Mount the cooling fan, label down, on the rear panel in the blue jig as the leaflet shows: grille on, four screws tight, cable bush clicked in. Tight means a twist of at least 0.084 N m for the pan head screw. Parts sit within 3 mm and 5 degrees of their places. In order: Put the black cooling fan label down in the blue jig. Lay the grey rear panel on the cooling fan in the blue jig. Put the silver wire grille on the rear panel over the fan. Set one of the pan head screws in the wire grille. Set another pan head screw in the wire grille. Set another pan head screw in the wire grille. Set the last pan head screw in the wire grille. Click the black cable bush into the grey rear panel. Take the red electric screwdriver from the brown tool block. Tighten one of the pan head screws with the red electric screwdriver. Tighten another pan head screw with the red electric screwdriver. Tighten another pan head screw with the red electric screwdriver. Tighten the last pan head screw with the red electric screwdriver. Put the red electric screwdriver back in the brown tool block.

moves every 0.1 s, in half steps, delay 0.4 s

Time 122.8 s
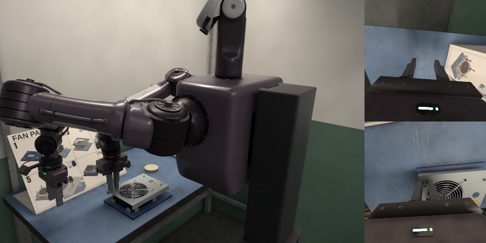C517 R439642486500600500564500576022e500542517 L397639458500600500424500565045e419537395

R512470507
R528458520
R551464536
R571486555
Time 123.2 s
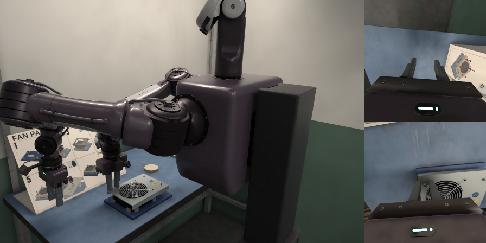C517 R439641486500600500564500576022e501542517 L397639458500600500424500565045e419537394

R585504567
R588508569
R588506566e573492559
R586506565e576488552
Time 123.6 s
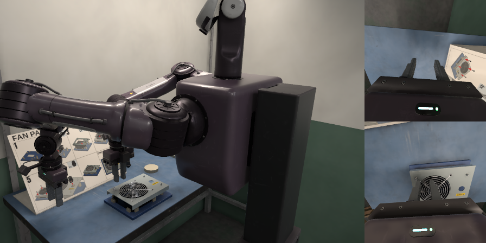C517 R447634492500600500564500577022e506537524 L397639458500600500424500565045e419537394

R586506565
R587506568
R587508568
R587508568
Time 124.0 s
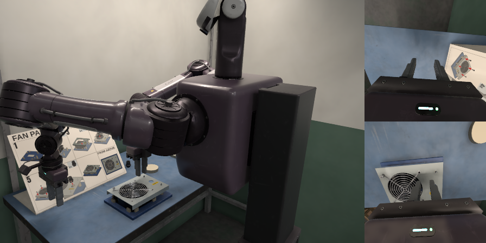C517 R466636507500600500564500576022e522536539 L397639458500600500424500565045e419537394

R587508568
R586508565e593500516
R586506565e593504509
R585506567e601524505
